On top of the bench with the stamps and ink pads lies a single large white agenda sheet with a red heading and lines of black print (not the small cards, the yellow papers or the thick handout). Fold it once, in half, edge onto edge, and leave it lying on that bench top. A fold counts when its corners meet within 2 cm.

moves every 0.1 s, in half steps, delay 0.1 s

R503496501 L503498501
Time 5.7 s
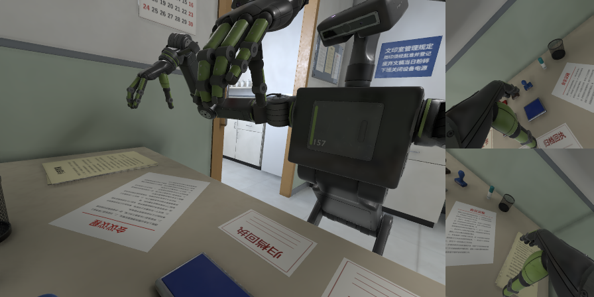C513 R445503402500600500429500430096t515488623i521606624m504606625r487607622l472604602e484503472 L503494316500600500571501570096t515512623i521394624m504394625r487393622l472396602e584467294

R503492501e501494502 L504492500
R504478498e501480502 L504478500e498480501
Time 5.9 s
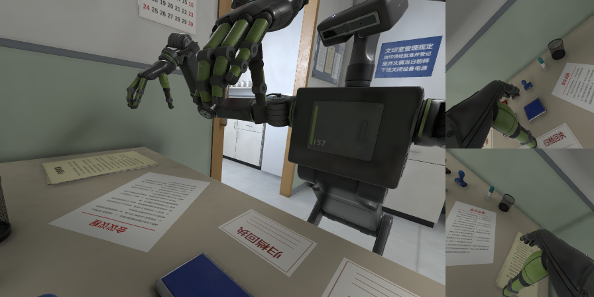C513 R444503402500600500429500430096t515488623i521606624m504606625r487607622l472604602e484503472 L503494316500600500571500570096t515512623i521394624m504394625r487393622l472396602e584467294

R504462498e501464502 L504462498e498464501
R504452498e500456500 L502454499e499456503
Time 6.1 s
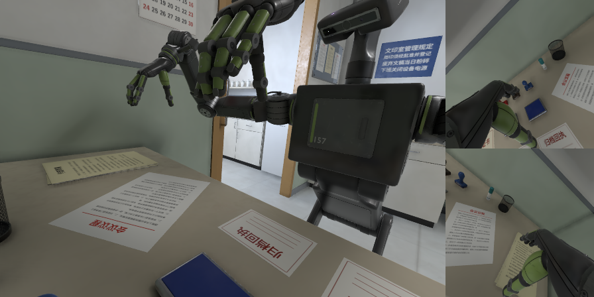C513 R445500402500600500429500430096t515488623i521606624m504606625r487607622l472604602e484501472 L503491316500600500571500570096t515512623i521394624m504394625r487393622l472396602e584465294

R503452501e499460498 L502454499e497458503
R503460501e501462502 L503460501e496462502
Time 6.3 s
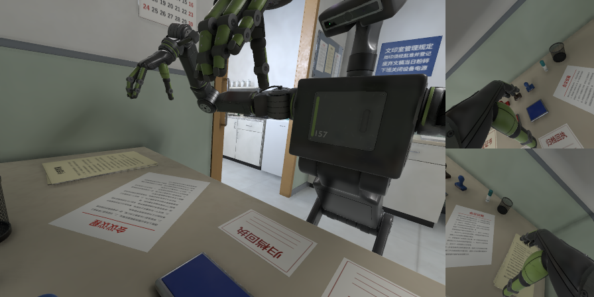C513 R445495402500600500429500430096t515488623i521606624m504606625r487607622l472604602e484496472 L503486316500600500571500570096t515512623i521394624m504394625r487393622l472396602e584461294

R503474501e505470507 L503474501e497472499
hold
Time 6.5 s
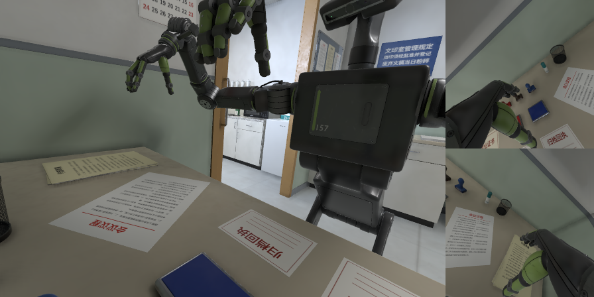C513 R444491402500600500429500430096t515488623i521606624m504606625r487607622l472604602e484492472 L503482316500600500571500570096t515512623i521394624m504394625r487393622l472396602e584456294

hold
hold
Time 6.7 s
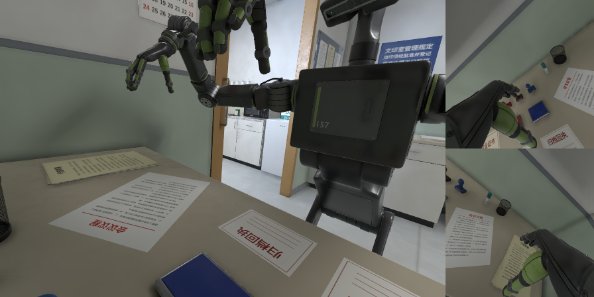C513 R444491402500600500429500430096t515488623i521606624m504606625r487607622l472604602e484490472 L503482316500600500571500570096t515512623i521394624m504394625r487393622l472396602e584455293

hold
hold
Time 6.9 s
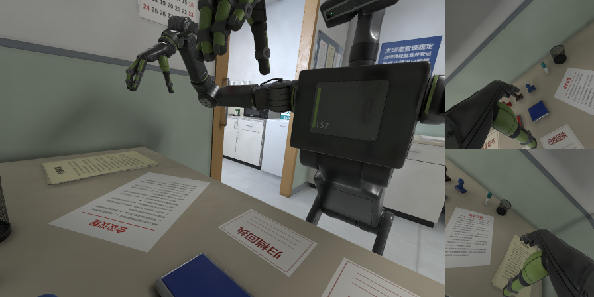C513 R445491402500600500429500430096t515488623i521606624m504606625r487607622l472604602e484490472 L503482316500600500571500570096t515512623i521394624m504394625r487393622l472396602e584455293

Rt504502501i500502499
Rt531521502i501510496m500507499r500502499
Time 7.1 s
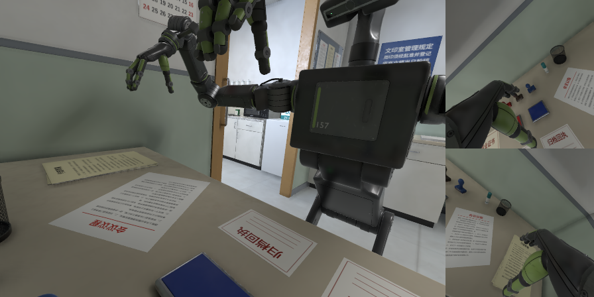C513 R445490402500600500429500430096t515488623i521606624m504606625r487607622l472604602e484490472 L503482316500600500571500570096t515512623i521394624m504394625r487393622l472396602e584455293

Rt555551491i503526485m500518496r499512496l498504498
Rt555579471i505533477m500532489r497520491l494509493
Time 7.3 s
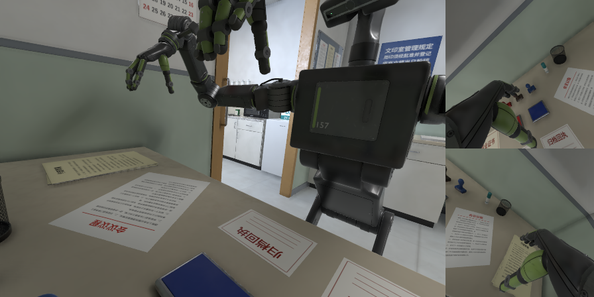C513 R445490402500600500429500430096t533498625i521610623m504610625r487608621l472604602e484490472 L503482316500600500571500570096t515512623i521394624m504394625r487393622l472396602e584455293

Rt521589454i505528477m500537480r496532480l490515487
Rt490569460i503518482m501524485r496525482l490516485
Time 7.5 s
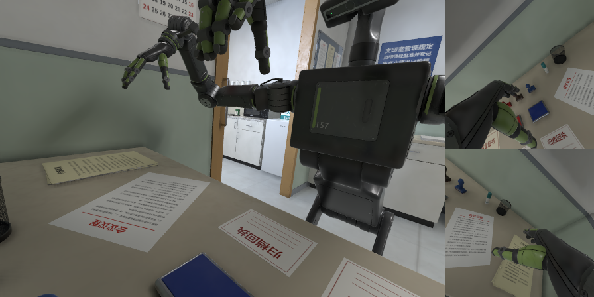C513 R445490402500600500429500430069t577548608i525632609m504632619r486622616l469609599e484490472 L503482316500600500571500570096t515512623i521394624m504394625r487393622l472396602e584455293

Ri501508491m501511491l493511488
Rt485515492m500506494r499506493
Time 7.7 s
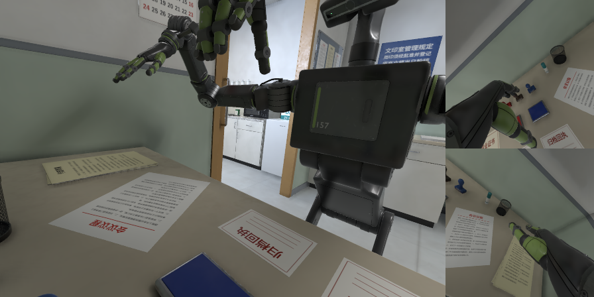C513 R445490402500600500429500430035t569594580i526640601m504648607r483641602l462619590e484490472 L503482316500600500571500570096t515512623i521394624m504394625r487393622l472396602e584455293

Rt491506497i500503497l499502497
Lt503498501i500498499
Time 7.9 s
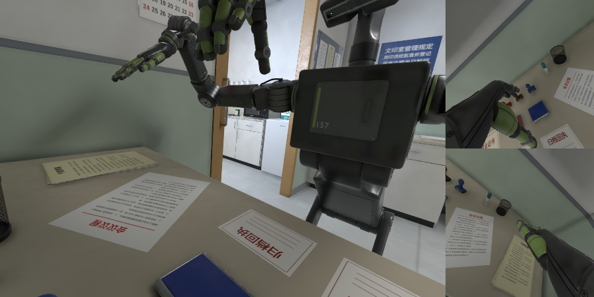C513 R445490402500600500429500430030t560601576i526640601m504651604r483643599l460622586e484490472 L503482316500600500571500570096t515512623i521394624m504394625r487393622l472396602e584455293

Rr500501499 Lt530479502i501490496m500493499r500498499
Lt556449491i503474485m500482496r499488496l498497498
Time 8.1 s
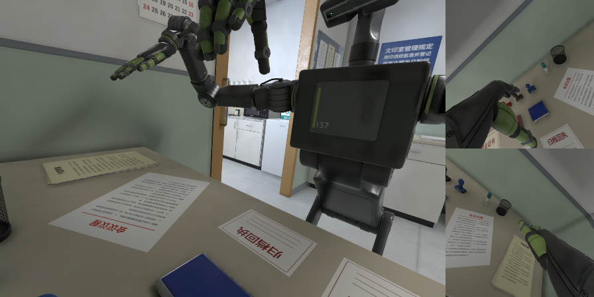C513 R445490402500600500429500430029t556603575i526642599m504653602r482644597l460623585e484490472 L503482316500600500571500570096t517511624i521394624m504394625r487393622l472396602e584455293

Lt556422471i505467477m500468489r497480491l494491493
Lt522411454i505472477m500463480r496468480l490485487
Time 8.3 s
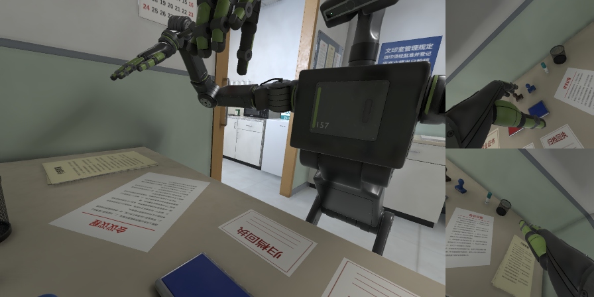C513 R445490402500600500429500430029t556604575i526643598m504653602r482645597l460623585e484490472 L503482316500600500571500570087t559482622i523379617m504381623r487386619l471395602e584455293

Lt490431460i503482483m500476485r496476482l490482483
Lt479461477i501492491m501489491l493488488
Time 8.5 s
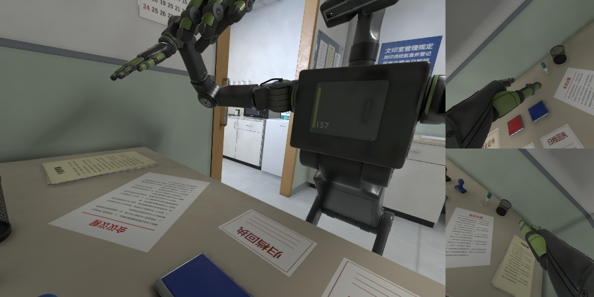C513 R444490402500600500429500430029t556604575i526643598m504653602r482645597l460623585e484490472 L503482316500600500571500570049t578423590i526363604m504356611r484366608l465387596e584455294

Lt484485492m501494494r499493493
Lt491494498i500499499l499498497
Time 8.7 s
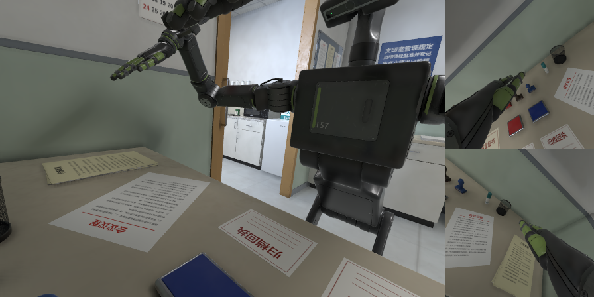C513 R445490402500600500429500430029t556604575i526643598m504653602r482645597l460623585e484490472 L503482316500600500571500570031t563401577i526359600m504351606r483358600l461378587e584455294

R504498498 Lt494497499i501497496r500498498
R504500494500498500500 Li501497496
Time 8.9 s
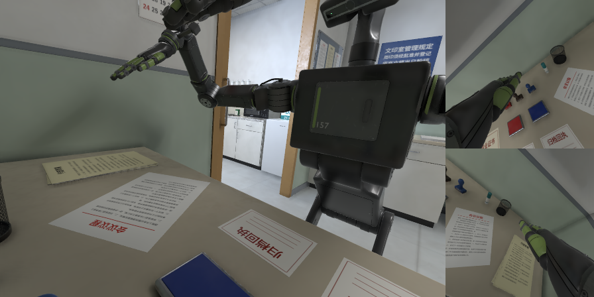C513 R445490402500600500429500430029t556604575i526643598m504653602r482645597l460623585e484490472 L503482316500600500571500570029t558398576i526359600m505348603r482355597l460378586e584455294

R506506489501494502500 Lt499499499i500499499
R507514482501488502500
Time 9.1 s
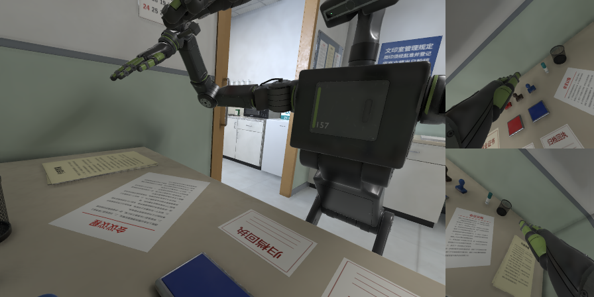C513 R445491402500600500429500429029t556604575i526643598m504653602r482645597l460623585e484491472 L503482316500600500571500570029t555397575i527359600m505347602r483355598l460379587e584455293

R509522474503484501500e493516488
R510528467503480501500e489526479 Li500499498
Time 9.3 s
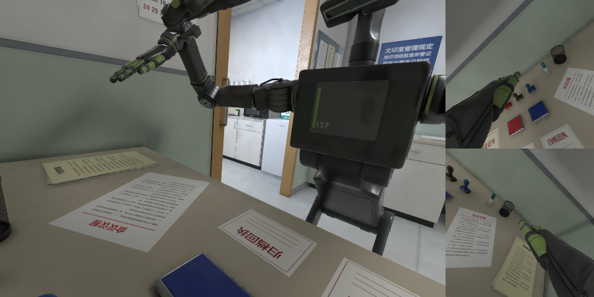C513 R445493399499600501433500426029t556604575i526643598m504653602r482645597l460623585e484491472 L503482316500600500571500570029t556396575i526358599m505347602r483355598l460379587e584455293

R512534462500476500500e492530482
R516542461500472500500e495534485
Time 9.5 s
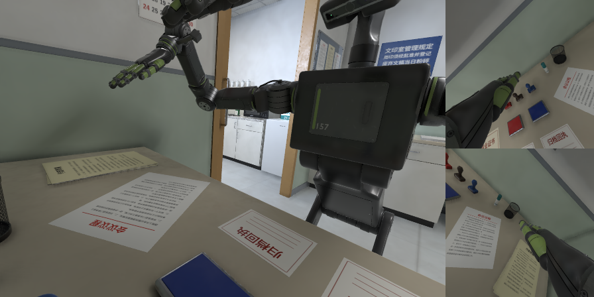C513 R446497396499600501440501420029t556604575i526643598m504653602r482645597l460623585e482494469 L503482316500600500571500570029t556396575i526358599m505347602r483355598l460379587e584455294

R517550460500470500500e495536485 Li500499499
R522556460497470499500e497546484 L504500500i500499499
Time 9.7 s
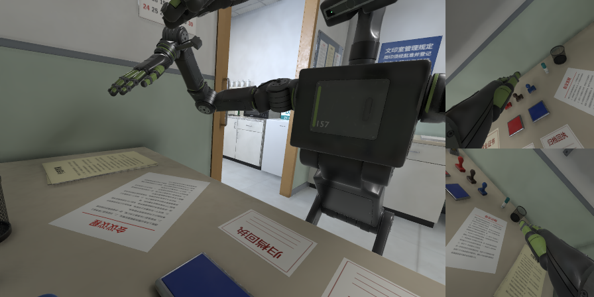C513 R447502391499600501449501414029t556604575i526643598m504653602r482645597l460623585e482497467 L503482316500600500571500570028t556396575i526360601m505347602r483355598l460379587e584454293

R524560461496470500500e502554484
R526562465493470499500e508556488 Li500498497
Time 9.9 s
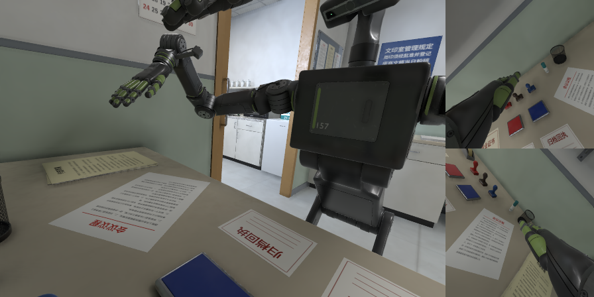C513 R450509387500600500459500409029t556604575i526643598m504653602r482645597l460623585e481502466 L503482316500600500571500570028t556396575i526359600m505347602r483355598l460379587e584455294

R527566471490472498500e514560492 Li500499498
R527566477490474498500e520566496
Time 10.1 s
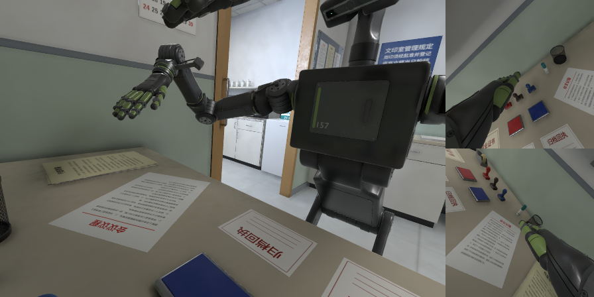C513 R452516383500600497469498405029t556604575i526643598m504653602r482645597l460623585e482508464 L503482316500600500571500570028t556396575i526359600m505347602r483355598l460379587e584455294

R528566484490476498500e524562500 Li500499499
R526564491488480498500e531560506 Li500499499
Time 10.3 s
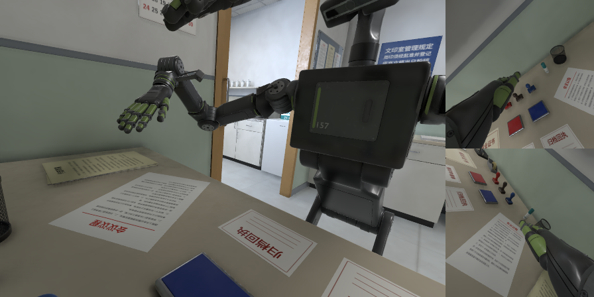C513 R455524380501600493479494402029t556604575i526643598m504653602r482645597l460623585e484515464 L503482316500600500571500570028t556396575i526360601m505347602r483355598l460379587e584455294

R524562496488484498500e534558509
R523558503488488498500e538552512 Li500498498
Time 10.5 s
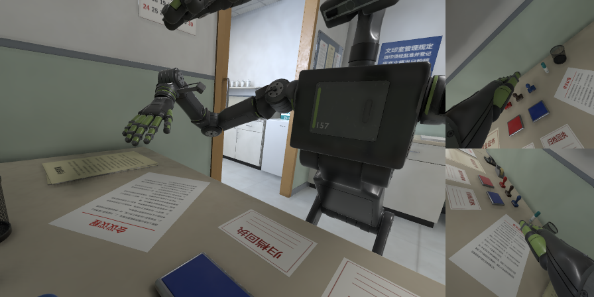C513 R458531380503599489486490402029t556604575i526643598m504653602r482645597l460623585e487522464 L503482316500600500571500570028t556396575i526359600m505347602r483355598l460379587e584455294

R521552508491492500500e539546514 Li501497496
R518546512491494500500
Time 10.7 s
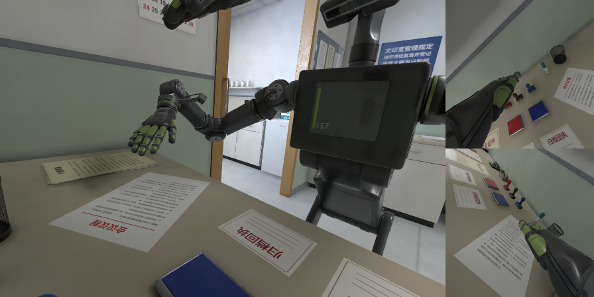C513 R460537380504599485490485402029t556604575i526643598m504653602r482645597l460623585e492528466 L503482316500600500571500570029t556396575i526358599m505347602r483355598l460379587e584455294

R516542512493496499500 Li500499499
R513536514496498500500 Li500498498
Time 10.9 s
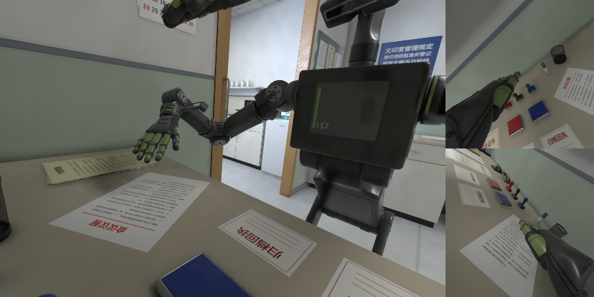C513 R462543381504598482492482402029t556604575i526643598m504653602r482645597l460623585e496532467 L503482316500600500571500570029t556396575i527358599m505347602r483355598l460378587e584455294

R510526513496498502500 Li500499499
R509520511496498502500 Li500499498
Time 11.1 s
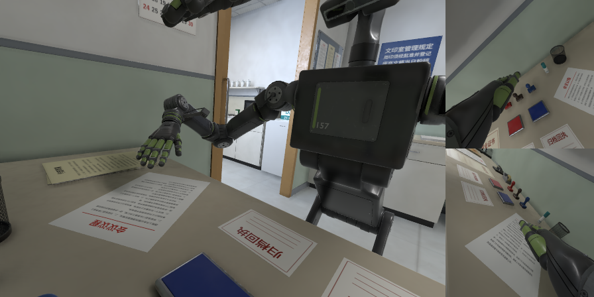C513 R463546383504598480492481402029t556604575i526643598m504653602r482645597l460623585e500535469 L503482316500600500571500570029t556396575i527357598m505347602r483355598l460378587e584455294

R508512508
R504504505
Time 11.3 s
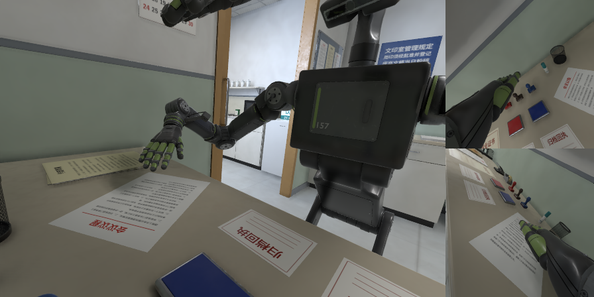C513 R463549384504598479493479402029t556604575i526643598m504653602r482645597l460623585e502537470 L503482316500600500571500570029t556396575i526358599m505347602r483355598l460378587e584455294

Li500500499
Li500500499
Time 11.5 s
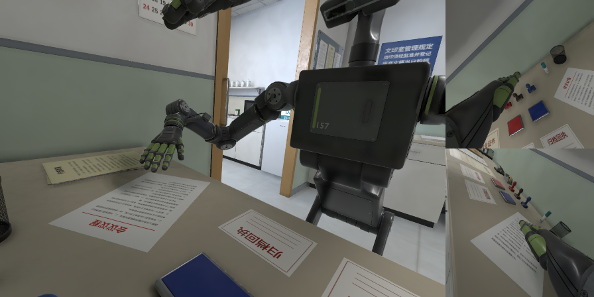C513 R463549384504598479493479402029t556604575i526643598m504653602r482645597l460623585e503537470 L503482316500600500571500570028t556396575i526359600m505347602r483355598l460378587e584455294

hold
Li501496495
